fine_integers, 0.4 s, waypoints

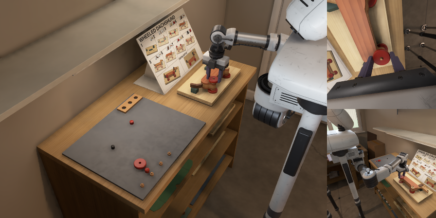R 576 -271 101, 0 0 -100, -100 1 0, 47. Base. Camera 88 900 956, 42 -64 -64, -84 -54 -1
57562,-27148,10066,22080,-22306,30,4673,0,0,0

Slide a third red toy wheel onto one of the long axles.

57616,-27065,9564,22089,-22311,23,3672,0,-2,0
